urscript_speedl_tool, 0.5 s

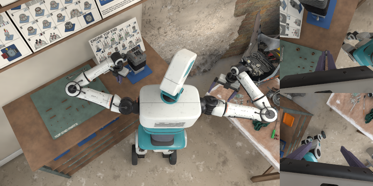R 569 1286 634, -10 98 -18, 87 0 -49, 128. L -116 1251 721, -1 100 1, 87 1 -49, 9. Base. Camera 1465, 2 89 45, 100 -2 0

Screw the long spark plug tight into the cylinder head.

speedl(in_tool([0.000, 0.000, 0.000, 0.00, 0.00, 0.00]), a=5) # right
rq_move(0) # right
speedl(in_tool([0.192, 0.056, -0.109, 0.00, 0.01, -0.67]), a=5) # left
rq_move(255) # left
set_base([0.000, 0.000, 0.000])
